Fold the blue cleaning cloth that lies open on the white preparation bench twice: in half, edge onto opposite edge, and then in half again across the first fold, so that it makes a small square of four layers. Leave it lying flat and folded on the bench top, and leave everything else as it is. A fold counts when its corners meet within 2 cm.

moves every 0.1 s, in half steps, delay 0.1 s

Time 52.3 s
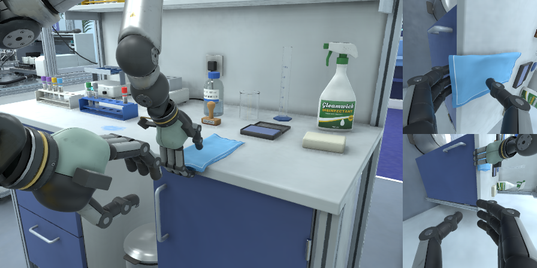C518 R476551352548553570530415543027t500477645i523521647m500521647r477521646e374533278 L493576439532582547546443568061t500540645i523461646m500461646r477462646e471456447

L498476499
L499476498
L498482499
L496490499
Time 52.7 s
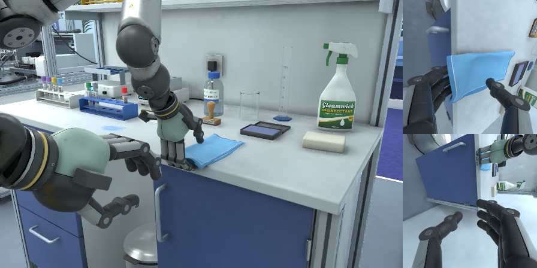C518 R476551352548553570530415543027t500477645i523521647m500521647r477521646e374533278 L493571439532582547546443568061t500540645i523461646m500461646r477462646e469454449

hold
hold
hold
L496498499t500497500i500503500m500503500r500503500
L495500495t500495500i500505500m500505500r500505500
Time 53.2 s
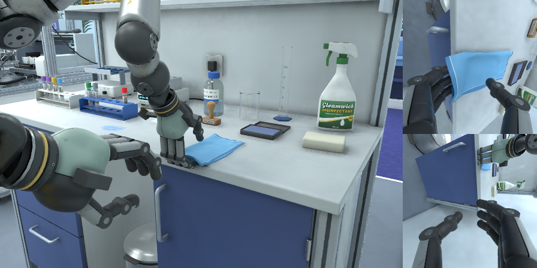C518 R476551352548553570530415543027t500477645i523521647m500521647r477521646e374533278 L493571439532582547546443568061t500540645i523461646m500461646r477462646e469453449

L493500494t500495500i500505500m500505500r500505500
L493498494t500495500i500505500m500505500r500505500
Lt500495500i500505500m500505500r500505500
L495498496t500495500i500505500m500505500r500505500
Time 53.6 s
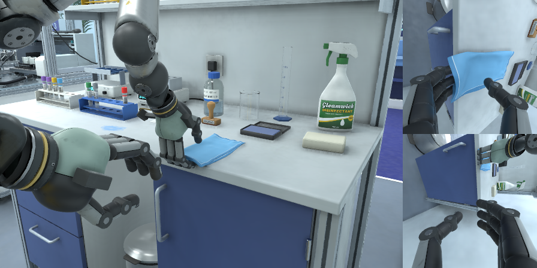C518 R476551352548553570530415543027t500477645i523521647m500521647r477521646e374533278 L492571438532582547546443568050t500535645i523467647m500467647r477468647e469453447

L495498496t500495500i500505500m500505500r500505500
L495498496t500495500i500505500m500505500r500505500
L495498496t500495500i500505500m500505500r500505500
L495498496t500495500i500505500m500505500r500505500
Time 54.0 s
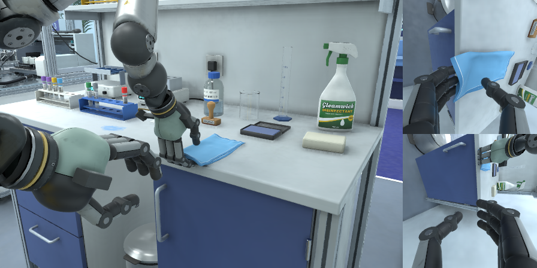C518 R476551352548553570530415543027t500477645i523521647m500521647r477521646e374533278 L491571438532582547546443568039t500530645i523473647m500473647r477474647e469453446

L497498497t500494500i500505500m500505500r500505500
L497498497t500494500i500505500m500505500r500505500
L495500496t500494500i500505500m500505500r500505500
L495502496t500494500i500505500m500505500r500505500
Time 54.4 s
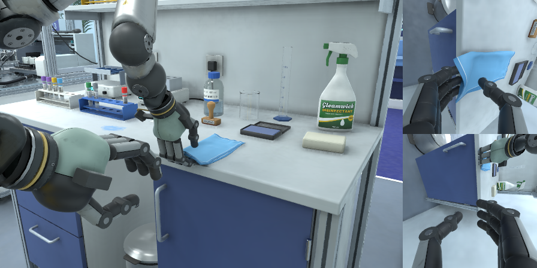C518 R476551352548553570530415543027t500477645i523521647m500521647r477521646e374533278 L491571437532582547546443568027t500523645i523479647m500479647r477479647e469454445

L495502496t500495500i500505500m500505500r500505500
L495502496t500495500i500505500m500505500r500505500
L495502496t500495500i500505500m500505500r500505500
L497502497t500495500i500505500m500505500r500505500
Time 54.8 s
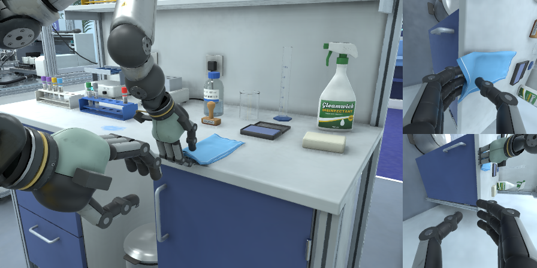C518 R476551352548553570530415543027t500477645i523521647m500521647r477521646e374533278 L490572436532582547546443568015t500518645i523484647m500484647r477485647e470454444

L497502497t500495500i500505500m500505500r500505500
Lt500495500i500505500m500505500r500505500
Lt500495500i500505500m500505500r500505500
Lt500495500i500505500m500505500r500505500
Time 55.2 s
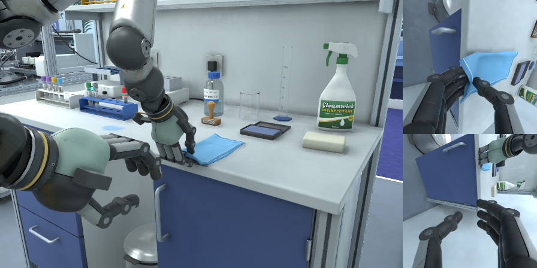C518 R476551352548553570530415543027t500477645i523521647m500521647r477521646e374533278 L490573436532582547546443568004t500512645i523490647m500490647r477491647e470454444

Lt500495500i500505500m500505500r500505500
Lt500494500i500506500m500506500r500506500
Lt500493499i500506500m500507499r500506500
Lt500496498i500501499m500504498r500501499
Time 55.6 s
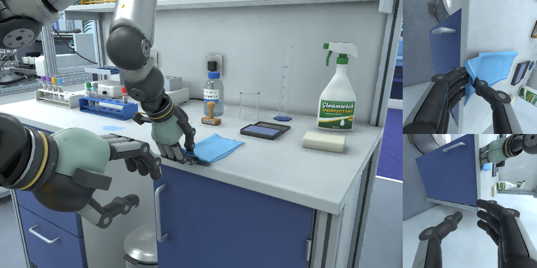C518 R476551352548553570530415543027t500477645i523521647m500521647r477521646e374533278 L490573436532582547546443568000t500510647i523496647m500492648r477497647e470454444

Lt500490495i500504498m500508496r500504498
Lt500485493i500505497m500511495r500505497
Lt500483492i500507497m500513495r500507497
Lr500505498
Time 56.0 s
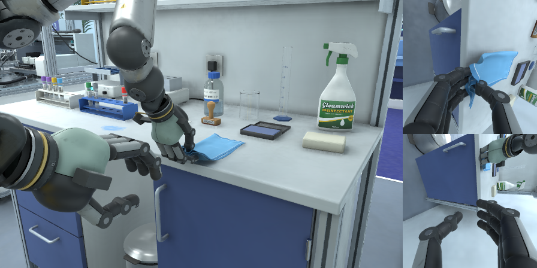C518 R476551352548553570530415543027t500477645i523521647m500521647r477521646e374533278 L490573436532582547546443568000t500508646i523501645m500491648r477502645e470454444

Li500503499
hold
hold
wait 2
L502472509498500501500
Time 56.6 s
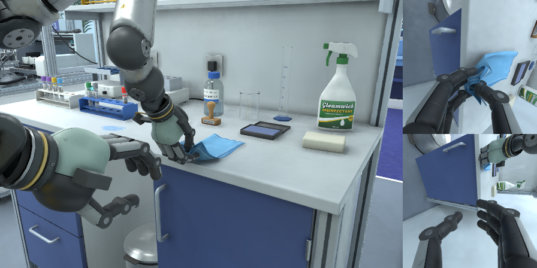C518 R476551352548553570530415543027t500477645i523521647m500521647r477521646e374533278 L490573436532582547546443568000t500507646i523504644m500490649r477505643e470454444

L510446517495500503500
L515440527492500506500
L520446533490500507500
L526458540487500509500
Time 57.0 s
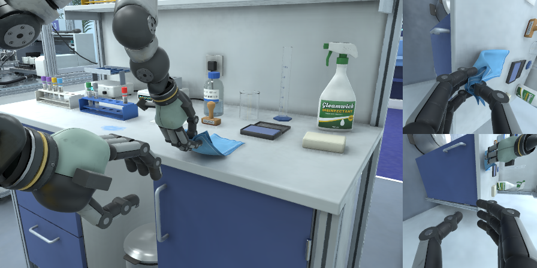C518 R476551352548553570530415543027t500477645i523521647m500521647r477521646e374533278 L493563440529585543548448571000t500507646i523504644m500490649r477505643e463448461

L533468546485500510500e456488585
L536480551484500512500e459496574
L535488553484500512500
L533504553483500510500
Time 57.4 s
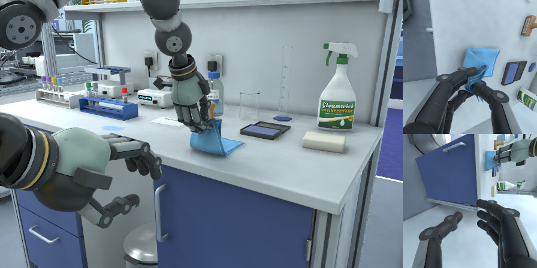C518 R476551352548553570530415543027t500477645i523521647m500521647r477521646e374533278 L501557450522592533552461576000t500507646i523504644m500489649r477505643e454449480

L533516553483500510500
L532526550485500510500
L527532543487500509500
L522536533490500506500
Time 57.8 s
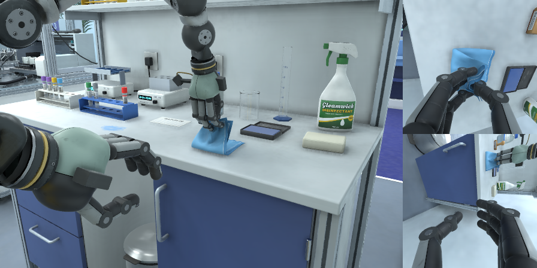C518 R476551352548553570530415543027t500477645i523521647m500521647r477521646e374533278 L508562461514597520554475580000t500506645i523504644m500489649r477505643e451457492

L516536525493500504500
L508530517495500503500
L503524511498500501500
L500512506
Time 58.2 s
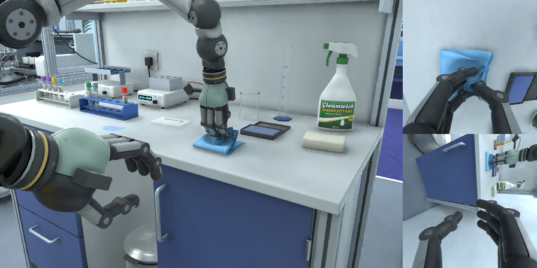C518 R476551352548553570530415543027t500477645i523521647m500521647r477521646e374533278 L512569466510598515555482581000t500506645i523504644m500489649r477505643e452463494

L498502501500500500500
hold
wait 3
L498498501t500490494i500496501m500511495r500496501
Lt500503498i500485503m500501497r500485503
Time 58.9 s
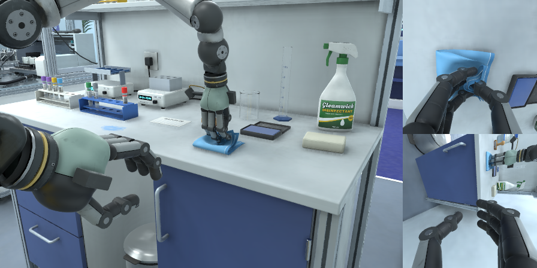C518 R476551352548553570530415543027t500477645i523521647m500521647r477521646e374533278 L512571467510598515555482581000t500506645i523504644m500489649r477505644e452463494

L498496501t500515500i500479503m500491498r500475503
L499496502t500518500i500482501m500488498r500481501
Lt500516501i500485501r500485501
L498498501t500509500m500494500
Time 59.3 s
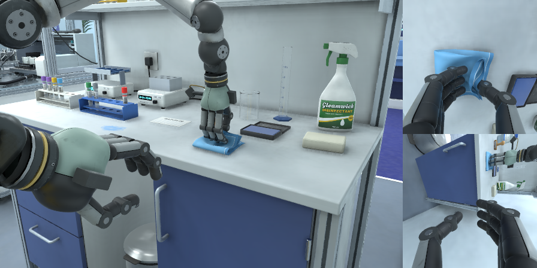C518 R476551352548553570530415543027t500477645i523521647m500521647r477521646e374533278 L512570467510598515555482581024t500521645i523483646m500479646r477482646e452463494

L497498503t500504500m500498500
Lt500501500
hold
L498496499
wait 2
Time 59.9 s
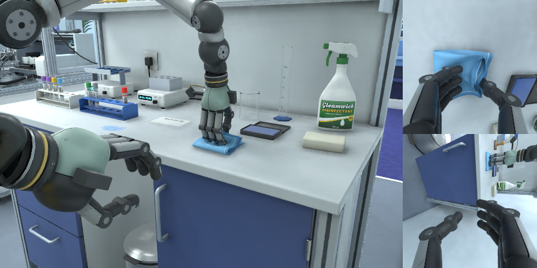C518 R476551352548553570530415543027t500477645i523521647m500521647r477521646e374533278 L513570468510598515555482581029t500524645i523478647m500477646r477478647e452463494

hold
L511498522
L524496540
L526486542
L521474535
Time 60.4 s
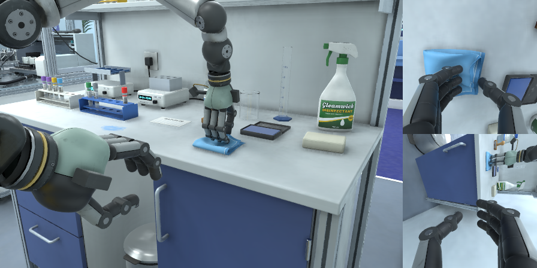C518 R476551352548553570530415543027t500477645i523521647m500521647r477521646e374533278 L516570473510598515555482581029t500524645i523478647m500477646r477478647e452463494

L513458520500500500500
L499446504498500501500
L486444490
L477452477498500501500
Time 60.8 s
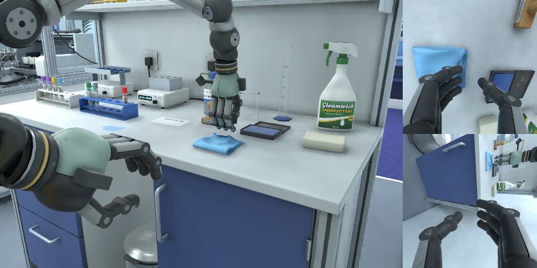C518 R476551352548553570530415543027t500477645i523521647m500521647r477521646e374533278 L519561477510599514555483582029t500524645i523478647m500477646r477478647e449459495

L470462467497500503500
L468470464
L477484477
L490494491
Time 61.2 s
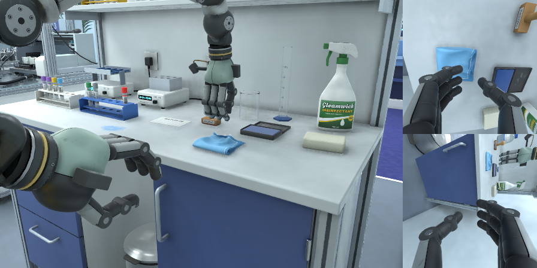C518 R476551352548553570530415543027t500477645i523521647m500521647r477521646e374533278 L513553470508599512556485582029t500524645i523478647m500477646r477478647e446455495

hold
hold
L497522503
L498546508502500499500e515518498
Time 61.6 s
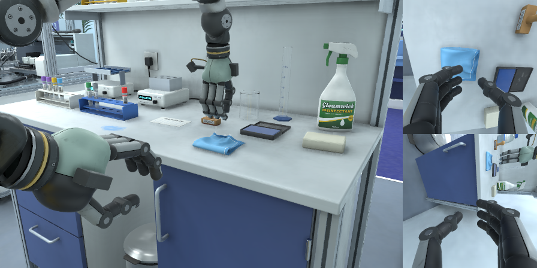C518 R476551352548553570530415543027t500477645i523521647m500521647r477521646e374533278 L513554470508599512556485582029t500524645i523478647m500477646r477478647e447456495

L499556510503500497500
L499554510503500497500
L501544511503500497500
L503530511
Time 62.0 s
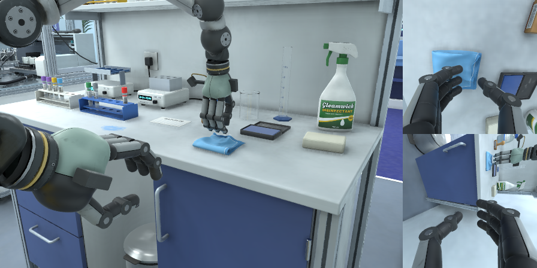C518 R476551352548553570530415543027t500477645i523521647m500521647r477521646e374533278 L513565472509599514555483582029t500524645i523478647m500477646r477478647e449461495

L506518514
L509508519
L511502520
L511502520
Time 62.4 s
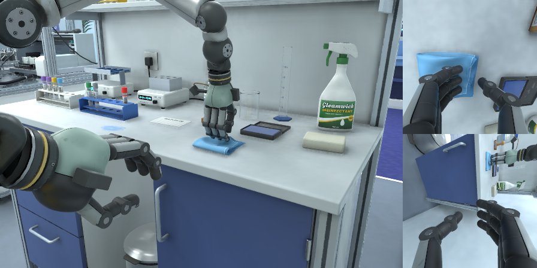C518 R476551352548553570530415543027t500477645i523521647m500521647r477521646e374533278 L515570475510598515555482581029t500524645i523478647m500477646r477478647e451463495

L509502519
L507502519
L504500514
L504496509500500500500
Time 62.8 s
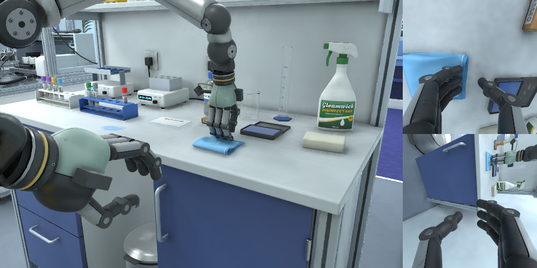C518 R476551352548553570530415543027t500477645i523521647m500521647r477521646e374533278 L518571479510598515555482581029t500524645i523478647m500477646r477478647e451465496

L502482507
L501466502
L491450487498500499500
L479438471498500501500
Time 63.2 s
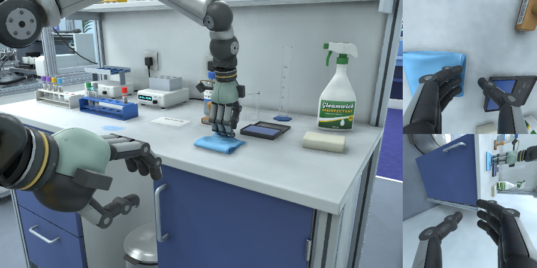C518 R476551352548553570530415543027t500477645i523521647m500521647r477521646e374533278 L519567480510598514555483581029t500524645i523478647m500477646r477478647e449462496

L475434462497500503500
L477438464497500503500
L485464479
L493486494
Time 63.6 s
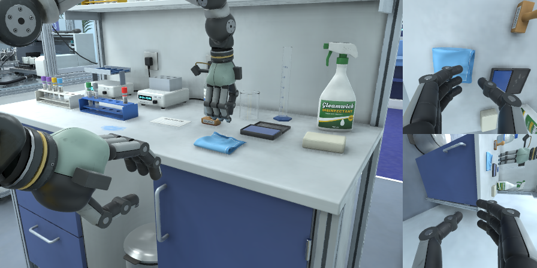C518 R476551351548553570530415543027t500477645i523521647m500521647r477521646e374533278 L515554473509599512556485582029t500524645i523478647m500477646r477478647e446456495

hold
hold
L477468477498500501500t500501500i500498500m500499500r500498500
L457440455495500503500t500505500i500495500m500495500r500494500e477464494
